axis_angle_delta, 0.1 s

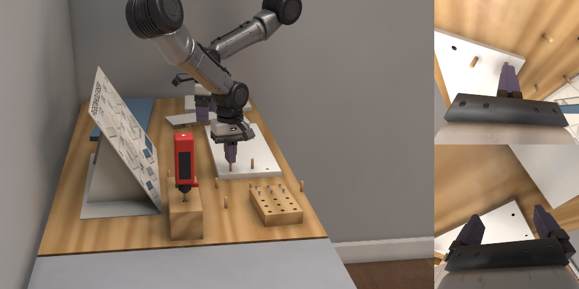R 151 -2 847, 0 0 -100, 48 -88 0, 94. L -129 222 837, 0 0 -100, 56 83 0, 0. Base. Camera -1131 1452 1477, 61 -71 -36, -76 -65 -1

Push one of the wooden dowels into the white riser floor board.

right position: 0.0 0.0 0.0
left position: 0.0 0.1 -0.4; rotation: 0.00 -0.96 -0.28 0.1; gripper: 0.0
base: 0.0 0.0 0.0
